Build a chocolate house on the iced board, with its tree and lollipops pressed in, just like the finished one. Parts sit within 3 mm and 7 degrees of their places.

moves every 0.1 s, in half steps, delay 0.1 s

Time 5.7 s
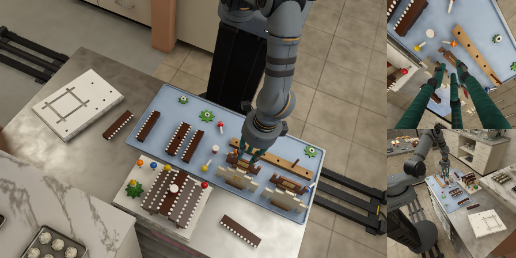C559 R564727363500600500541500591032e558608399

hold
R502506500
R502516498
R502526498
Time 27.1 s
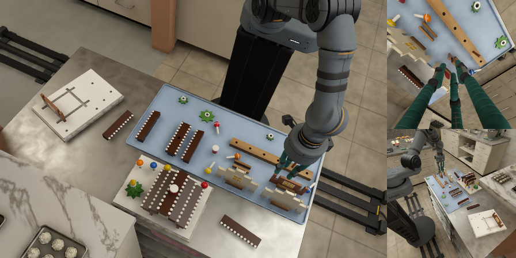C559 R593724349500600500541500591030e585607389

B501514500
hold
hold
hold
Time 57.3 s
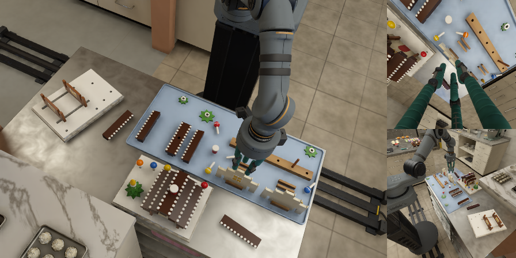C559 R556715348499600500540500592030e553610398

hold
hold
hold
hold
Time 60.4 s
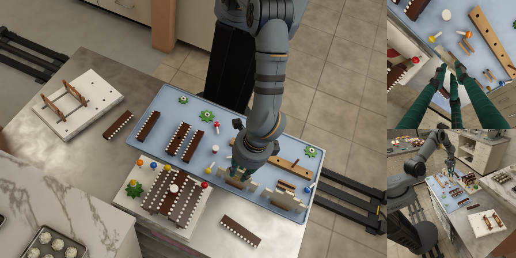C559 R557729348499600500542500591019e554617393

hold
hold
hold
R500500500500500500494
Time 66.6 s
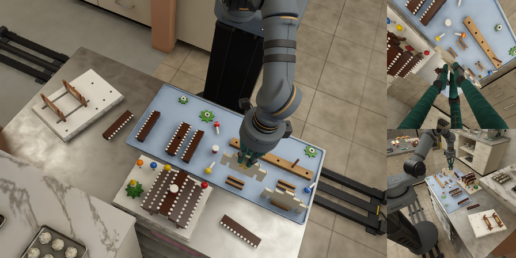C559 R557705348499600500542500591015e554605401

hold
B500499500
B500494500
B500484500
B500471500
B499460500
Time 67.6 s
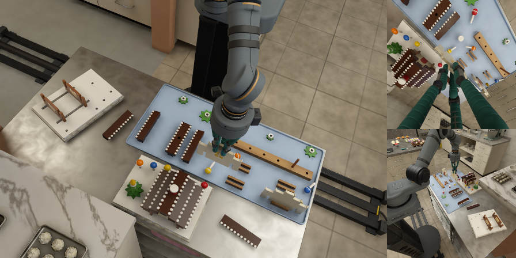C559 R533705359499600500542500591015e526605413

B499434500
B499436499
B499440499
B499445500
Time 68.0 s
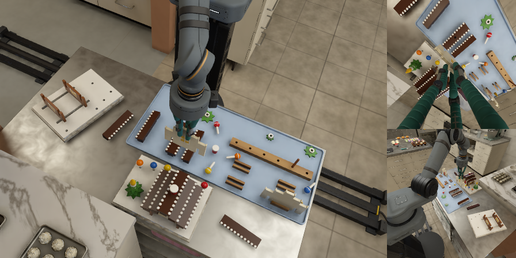C559 R506705371500600500542500591015e501605425

B499453500
B500462500
B500473500
B499485500
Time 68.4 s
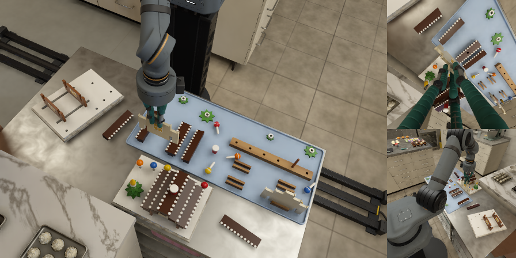C559 R489705379500600500542500591015e485605432

hold
hold
hold
hold
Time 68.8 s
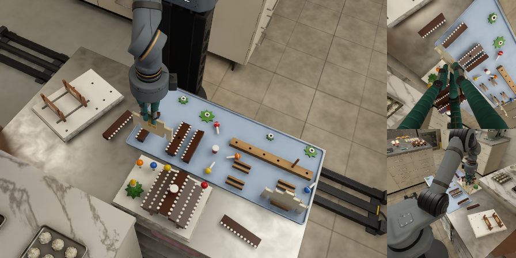C559 R487705380499600500542500591015e484605432

hold
hold
hold
hold
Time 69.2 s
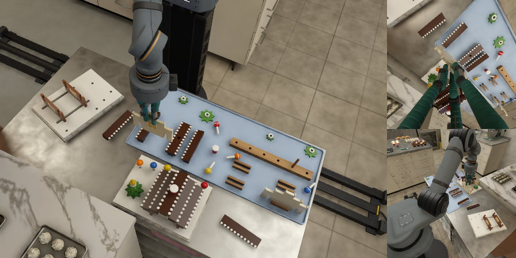C559 R487705380499600500542500591015e484605432

R493500503500504500500
R484498507500510500500
R471498515500518500500
R457500523500524500500
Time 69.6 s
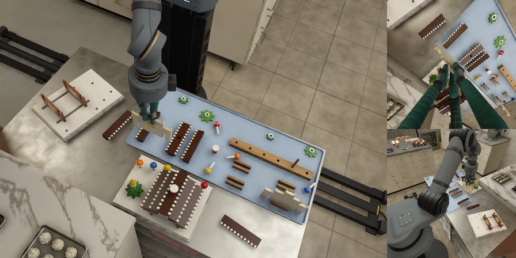C559 R486705380499600500545500589015e483604433

R446500527500530500500
R440500528500536498500
R439500532502536498500
R441500534502536500500
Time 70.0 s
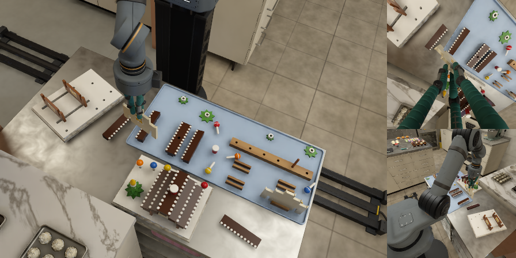C559 R473706387500600500566500575015e474601437

R442500530500536502500
R444500528500536500500
R442500530500536500500
R442500530500536500500
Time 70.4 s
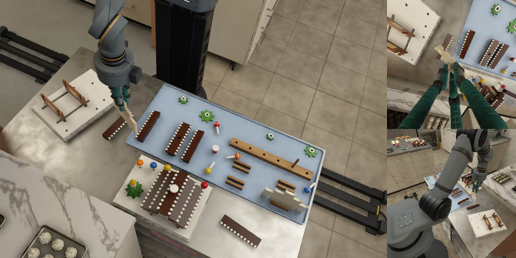C559 R461706393500600500584500555015e467598442

R441498532502536500500
R441498532502536500500
R439500532500536500500
R437500531500534500500
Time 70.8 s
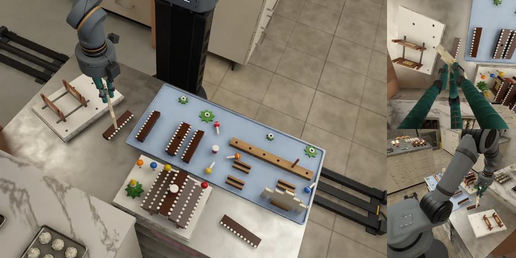C559 R449706399500600501594500533015e461597445

R439500532500534500500
R440500530500536500500
R442500530500536500500
R442498530500536500500
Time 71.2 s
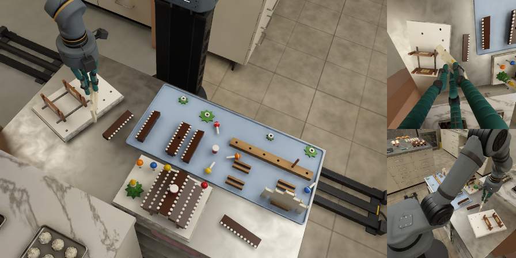C559 R434706407500600500600500503015e451596450

R442498530500536502500
R442498530500536500500
R440498530500536500500
R437500531500536500500
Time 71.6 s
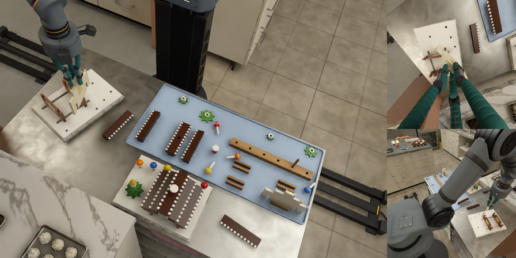C559 R422706413501600500597499476015e444596454

R439500532500536500500
R439500532500536500500
R442500530500534500500
R442502530500534502500
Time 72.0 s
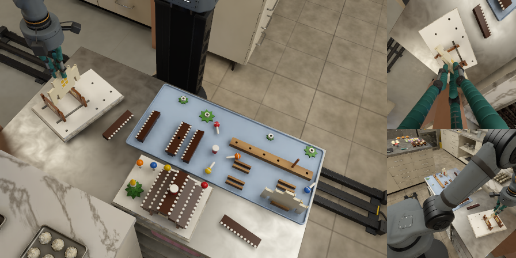C559 R408706420501600500587499451015e436597458

R451508524500530502500
R463514516500522500500
R478520508502512500500
R493522505
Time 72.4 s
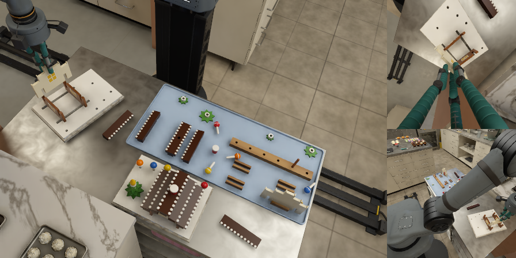C559 R399708425501600500576499435015e431600460

R500514500500500502500
hold
hold
hold
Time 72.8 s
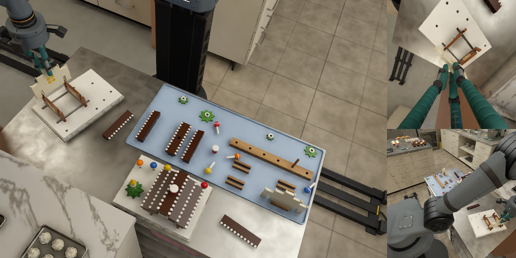C559 R398711425500600500575500434015e430601459

hold
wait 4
R500504498
R503510496
R503516496500502500500
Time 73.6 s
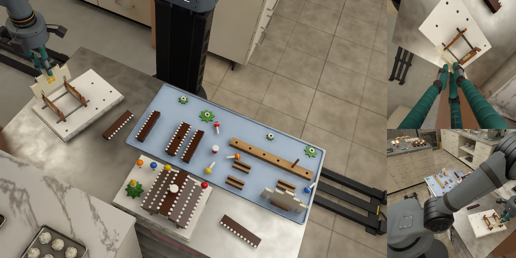C559 R398711425500600500575500434015e430601458

R500518498
R500520500
R500518500
R500516500
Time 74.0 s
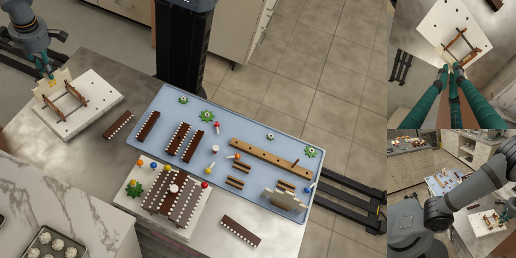C559 R399715424500600500575500434015e429603457

R500514500
R500508500
R500502502
hold
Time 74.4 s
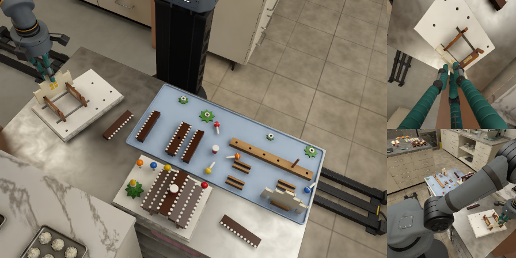C559 R399718424500600500575500434015e429605456

hold
hold
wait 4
R500504500
R500508500
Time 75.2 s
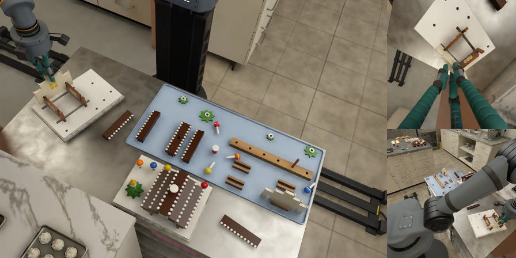C559 R399718424500600500575500434015e428605456

R498510498
R500510498
R500510500
R502510500
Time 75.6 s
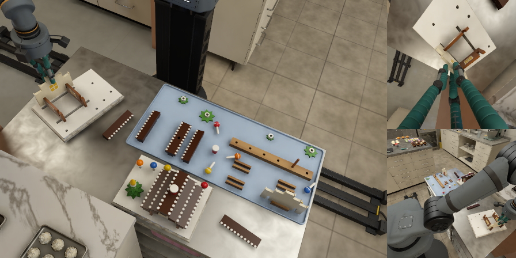C559 R398720424500600500575500434015e428606455

R500510500
R500510500
R500510500
R502510500
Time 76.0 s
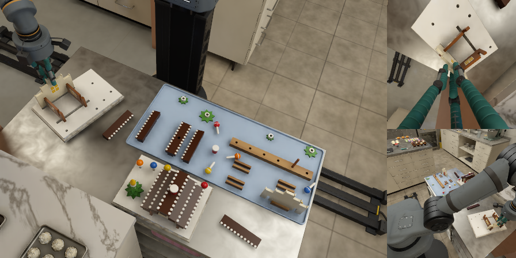C559 R398722424500600500575500434015e427607455

hold
R500500500
hold
hold
hold
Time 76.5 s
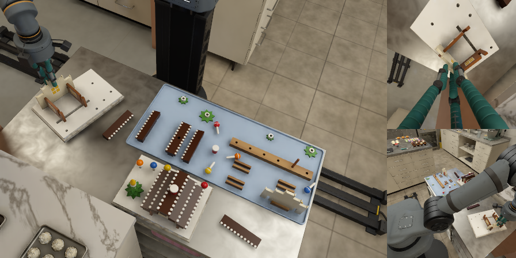C559 R399724424500600500575500434015e427608454

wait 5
R500500502
R500502502
R500504500
R500504500
R500504498
hold
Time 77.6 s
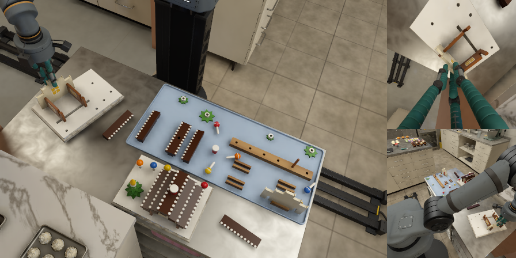C559 R398725424500600500575500434015e427609454

hold
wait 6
R500502500
R500504500
R500504500
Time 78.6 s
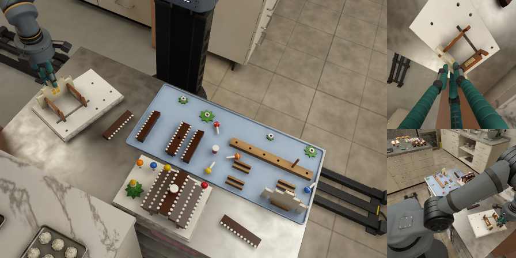C559 R399725424500600500575500434015e426609454

R500504500
R500506500
R500506500
hold
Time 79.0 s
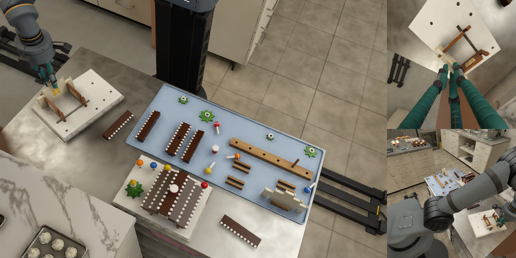C559 R399726424501600500575500434015e426610454

hold
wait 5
R502506500500498500515
hold
hold
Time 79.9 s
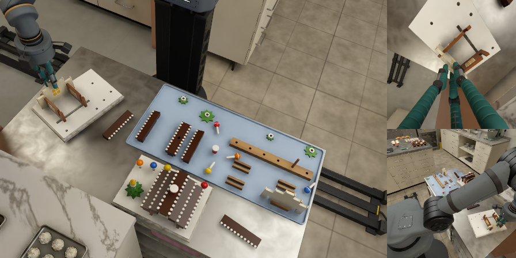C559 R399726424501600500575500434017e426610454

hold
hold
hold
hold
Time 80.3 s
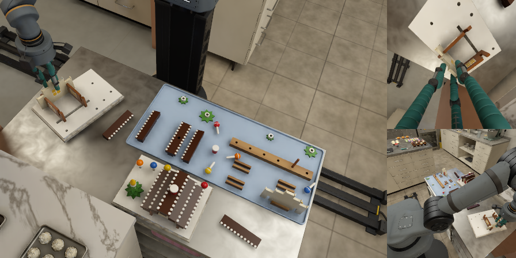C559 R399727424501600500575500434030e426610453

hold
R500488500
R500474500
R500450500
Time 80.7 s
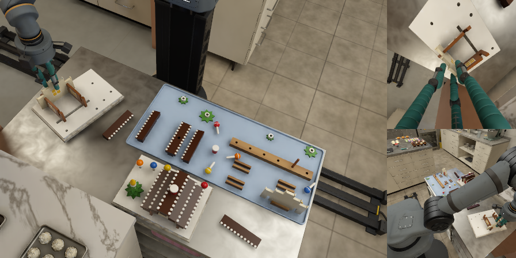C559 R399725424500600500575500434030e426609454

R502432498
R513432494500494500500
R526446489502484500500
R540470481502474500500
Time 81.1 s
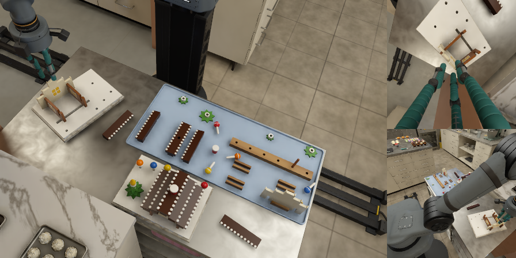C559 R401711423500600500579500438030e432600458

R552490473500468500500
R558502470500464498500
R562504471502464498500
R563504469500464500500
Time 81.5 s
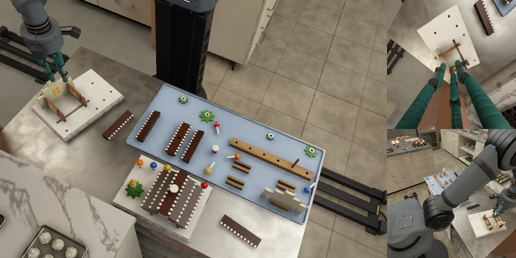C559 R413710417500600501592500460030e440599454

R563502467500464500500
R563502469500464500500
R561502468500464500500
R559504468500464500500
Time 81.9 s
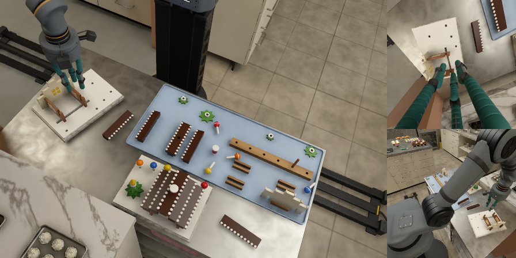C559 R425710411500600501599501483030e446598451

R558504470500464500500
R558504470500464498500
R560504470500464498500
R561504468498464500500
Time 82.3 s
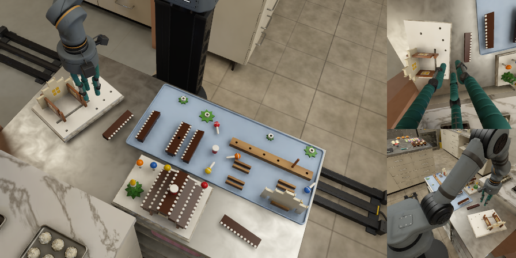C559 R440711403500600501599500514030e455599445

R561504466498464500500
R561504468500464500500
R560504470500462500500
R560504470500464500500
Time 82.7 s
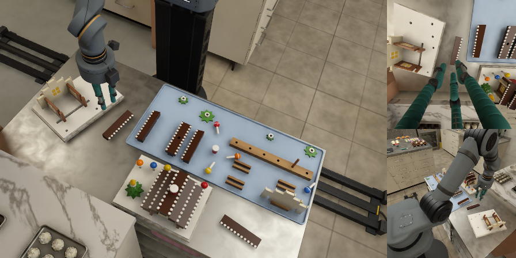C559 R453712396499600500591501541030e463600441

R562502471500464500500
R563502469500464500500
R561502468500464500500
R558502470500464500500
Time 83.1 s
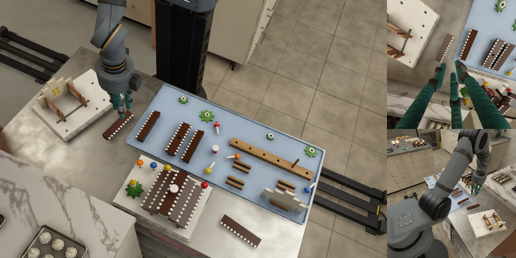C559 R466712390499600500577500564030e471603436

R558502470498464498500
R558502470498464498500
R558502472500464500500
R556502474500466500500
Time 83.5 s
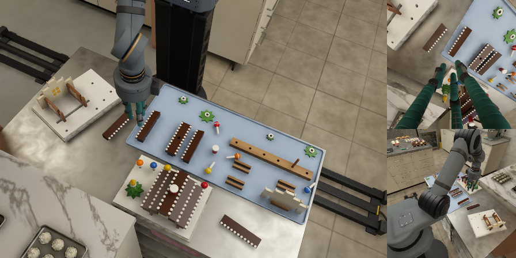C559 R478713384500600500559500581030e477605433

R549504476498470500500
R534502482498480500500
R521500487500488500500
R509500494500494500500
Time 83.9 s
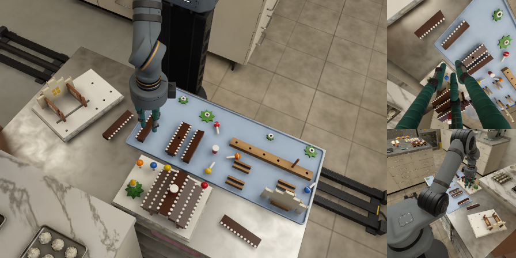C559 R487713380499600500542500591030e484608429

R502500498
hold
hold
B500501500
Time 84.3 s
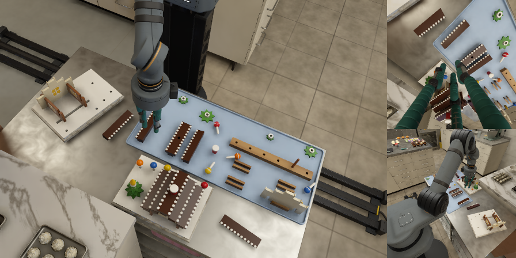C559 R488713379499600500541500591030e485608430

B500505500
B501512500
B501522500
B500531500
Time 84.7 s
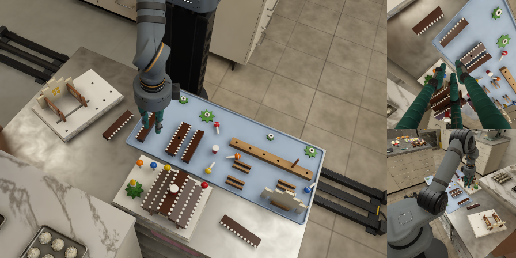C559 R491713377500600500541500591030e489608427

B500539500
B501546500
B501553499
B501559499
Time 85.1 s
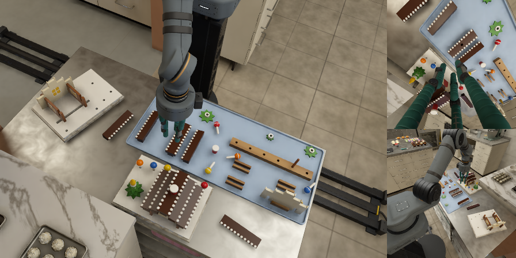C559 R509713369500600500541500591030e506608419

B501563500
B501566500
B501568500
B501570499
